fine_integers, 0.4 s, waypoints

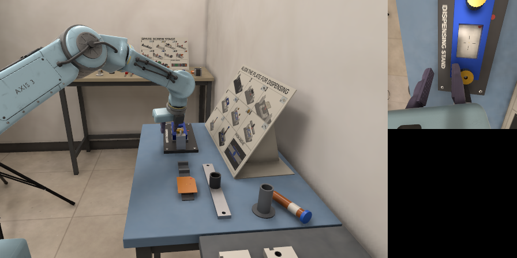R 646 -411 62, 36 10 -93, 27 -96 0, 35. Camera -252 -386 436, 92 -10 -39, -10 -99 2
64582,-41100,6219,-30030,-4201,-5803,3478

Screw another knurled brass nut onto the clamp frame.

64533,-44059,6066,-30057,-4205,-5837,3477
